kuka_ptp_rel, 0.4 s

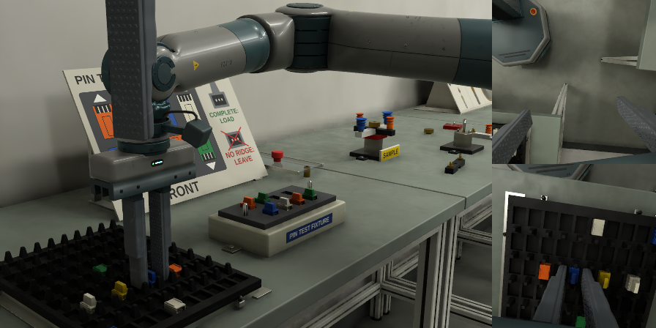R joints 95 4 -96 88 -85 84 -83, 575 91 26, 0 0 -100, 24 97 0, 23. L joints 8 122 14 121 129 -91 34, 368 436 285, 0 0 -100, 0 100 0, 128. Torso joints 629. Base. Camera 146 641 344, 45 -86 -24, -89 -46 0

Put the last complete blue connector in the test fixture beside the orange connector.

R: PTP_REL {A1 0.03, A2 0.28, A3 -0.05, A4 0.63, A5 -0.37, A6 -0.28, A7 0.39}
R: GRIP(8.3)
